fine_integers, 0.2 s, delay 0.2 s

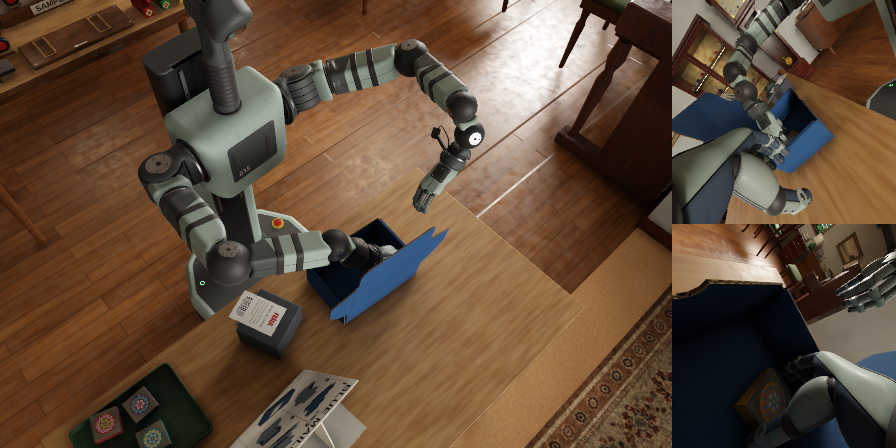R 526 76 807, 17 -1 -99, 14 99 2, 74, tips 12 -9 104, 18 78 106, 3 79 106, -10 79 102. L 494 247 919, 0 -9 -100, -2 100 -9, 44, tips 13 -10 104, 18 -68 105, 4 -67 105, -11 -68 102. Base. Camera 873 -478 2017, -37 39 -84, 71 70 1
52647,7556,80737,2072,29620,75,7442,1222,-853,10375,1799,7831,10563,304,7867,10550,-1045,7865,10197,49430,24733,91882,-385,31372,-1380,4440,1278,-1045,10418,1765,-6771,10514,365,-6719,10518,-1068,-6802,10163,0,0,0

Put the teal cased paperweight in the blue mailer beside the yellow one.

52628,7595,80832,2071,29622,66,7477,1220,-492,10451,1795,8159,10548,309,8195,10530,-1042,8215,10181,49434,24715,91885,-385,31374,-1359,4419,1281,-986,10420,1768,-6751,10512,369,-6713,10523,-1062,-6855,10164,2,22,2
